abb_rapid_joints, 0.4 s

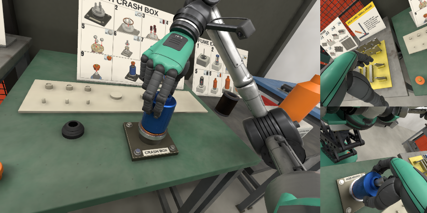R joints 97 65 -37 103 132 -115 -59, 435 -271 109, -1 -1 -100, -43 90 0, 54, tips 15 13 124, 24 81 125, 6 81 125, -10 40 63, -21 39 56. L joints 149 33 -64 99 92 -115 66, 469 84 285, 0 0 -100, -100 0 0, 96, tips 15 12 123, 21 -106 124, 4 -106 125, -13 -107 122, -28 -104 102. Torso joints 58. Base. Head -42 14. Camera 255 -62 266, 56 -65 -51, -61 -74 27
T_ROB_R: MoveAbsJ [96.9,65.1,-37.0,102.5,131.7,-115.2,-58.7], vmax, fine, tool0;
T_ROB_R: g_MoveTo 53.6;
T_ROB_R: Set_thumb [15.1,12.5,124.4];
T_ROB_R: Set_index [23.7,80.9,125.3];
T_ROB_R: Set_middle [6.3,81.4,125.3];
T_ROB_R: Set_ring [-10.2,40.5,62.8];
T_ROB_R: Set_little [-20.8,39.2,56.4];
T_ROB_L: MoveAbsJ [148.8,32.9,-63.6,99.0,92.1,-115.1,66.1], vmax, fine, tool0;
T_ROB_L: g_MoveTo 96.0;
T_ROB_L: Set_thumb [15.0,12.0,123.1];
T_ROB_L: Set_index [21.1,-105.7,124.2];
T_ROB_L: Set_middle [4.0,-106.2,125.3];
T_ROB_L: Set_ring [-12.6,-106.9,121.5];
T_ROB_L: Set_little [-28.2,-104.4,102.2];
Set_torso [58.3];
Set_base [0.0,0.0,0.0];
Set_head [-42.0,13.9];

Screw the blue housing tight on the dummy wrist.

T_ROB_R: MoveAbsJ [94.4,72.2,-35.3,107.4,129.7,-105.8,-49.1], vmax, fine, tool0;
T_ROB_R: g_MoveTo 38.9;
T_ROB_R: Set_thumb [15.9,25.3,123.5];
T_ROB_R: Set_index [22.9,75.1,125.1];
T_ROB_R: Set_middle [6.3,73.8,124.2];
T_ROB_R: Set_ring [-10.2,40.5,58.6];
T_ROB_R: Set_little [-20.8,39.8,53.4];
T_ROB_L: MoveAbsJ [148.8,32.9,-63.6,98.9,92.1,-115.1,66.0], vmax, fine, tool0;
Set_base [0.2,0.0,0.0];
